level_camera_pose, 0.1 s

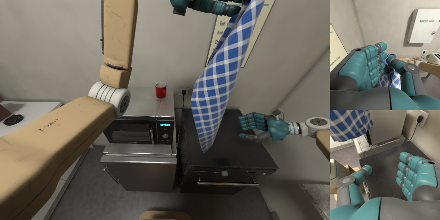R 465 533 416, -74 54 40, 48 1 87, 79, tips 0 -54 180, 43 51 183, 14 51 183, -14 51 183, -43 51 183. L 183 -34 386, 98 17 4, 4 1 -100, 0, tips 0 16 181, 43 -5 184, 14 -5 184, -14 -5 184, -43 -5 184. Head 2 42. Camera 794, 0 67 74, 100 0 0
R616633354426554540548501587079t500500500i500500500m500500500r500500500l500500500 L546492347598517504504501400000t500500500i500500500m500500500r500500500l500500500 E500500

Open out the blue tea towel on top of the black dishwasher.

R616633354426554540548501588080 L546491347598517504504501400000t500477489i500510496m500510496r500510496l500510496
